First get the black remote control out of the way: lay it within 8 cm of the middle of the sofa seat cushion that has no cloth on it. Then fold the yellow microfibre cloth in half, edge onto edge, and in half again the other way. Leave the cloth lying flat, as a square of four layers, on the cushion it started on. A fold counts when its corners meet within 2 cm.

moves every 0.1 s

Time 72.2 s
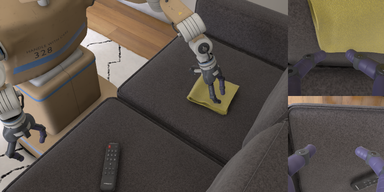C549 R411699368500600500562500578061t500460646i500539647e357623361 L568716435539590479547500588029t500523646i500477647e509644496

L451497532509499517500
L453497531509500517500
L463506525508500515500e496498494
Re509501499 L475512518505499510500e497501493
L485518512503499506500e498507490
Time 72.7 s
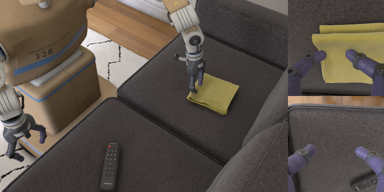C549 R411700368500600500562500578061t500460646i500539647e357624361 L550716446518598491547500588029t500523646i500477647e512638502

L491519507
L495526505
L497520503
L498513503
hold
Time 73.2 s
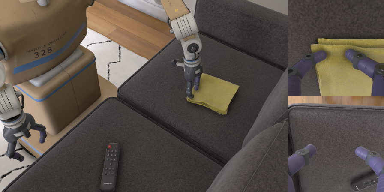C549 R411699368500600500562500578061t500460646i500539647e357623361 L548725448515598492547500588028t500523646i500478647e513642502

Lt500501500
hold
L497501503i500499500
L497492503
L498482502500500500500t500501500
L503477499499500498500
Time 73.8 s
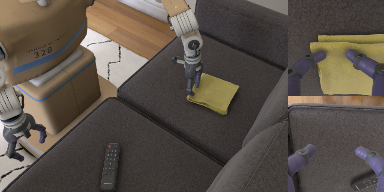C549 R411699368500600500562500578061t500460646i500539647e357623361 L548721447516598492547500588030t500523646i500477647e512640502

L510479494498500496500
L522488487496500492500
L532497481494500488500
L537503478492500485500
L537504478492499485500
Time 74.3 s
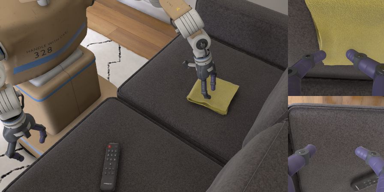C549 R411699368500600500562500578061t500460646i500539647e357623361 L564716437532593483547500588030t500524646i500477647e509640496

L528506484494499487500
L518509490495500490500
L509513496
L502517501e493523487
L497519503
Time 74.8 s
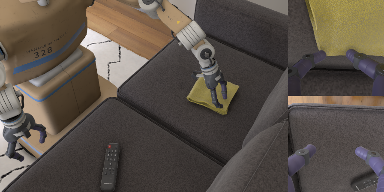C549 R411699368500600500562500578061t500460646i500539647e357623361 L573721431542588478547500588030t500524646i500477647e505649489

L496518505
L495512505
hold
hold
Lt500499500
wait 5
Li500500501
Lt500498501
hold
hold
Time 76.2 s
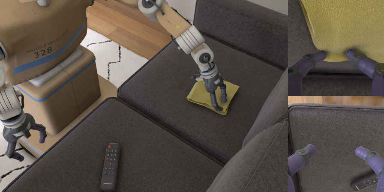C549 R411699368500600500562500578061t500460646i500539647e357623361 L573724431542588478547500588029t500523647i500477647e505652489

Li500499500
Lt500503500i500495500
L495499507t500516499i500482499
L493492508t500519499i500479499
L484473516501499502500t500519499i500481499
L473454524502500504500t500512499i500495500
